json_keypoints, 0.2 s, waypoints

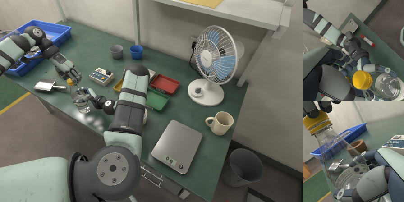R 551 -36 868, 16 97 -20, 99 -16 1, 50, tips 14 10 104, 19 72 105, 4 73 105, -10 74 102. L 550 -43 979, 0 0 -100, 65 76 0, 52, tips 13 -7 104, 18 -71 105, 3 -72 105, -10 -71 102. Camera -41 -259 1485, 61 -16 -78, -24 -97 1
{"right": {"points": [531.6, -151.9, 892.5, 516.0, -30.4, 867.7, 585.0, -41.5, 868.2], "thumb": [14.2, 9.8, 104.4], "index": [18.6, 71.9, 105.5], "middle": [3.7, 72.6, 105.4], "ring": [-10.4, 73.8, 102.3]}, "left": {"points": [550.2, -43.1, 1098.7, 573.2, -16.0, 978.6, 526.9, -70.5, 978.8], "thumb": [12.8, -7.5, 104.5], "index": [17.6, -71.3, 105.5], "middle": [3.5, -71.9, 105.3], "ring": [-10.4, -71.2, 102.1]}}

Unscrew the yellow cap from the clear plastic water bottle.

{"right": {"points": [531.5, -152.4, 890.1, 523.2, -32.2, 865.0, 577.4, -41.0, 865.0], "thumb": [13.5, 43.8, 95.4], "index": [17.6, 49.8, 102.4], "middle": [3.4, 59.7, 103.3], "ring": [-10.5, 68.0, 102.2]}, "left": {"points": [550.9, -43.0, 1093.0, 571.1, -19.2, 973.0, 530.4, -67.0, 973.1], "thumb": [12.8, -9.5, 104.5], "index": [17.6, -69.3, 105.5], "middle": [3.5, -69.3, 105.3], "ring": [-10.4, -69.5, 102.1]}}
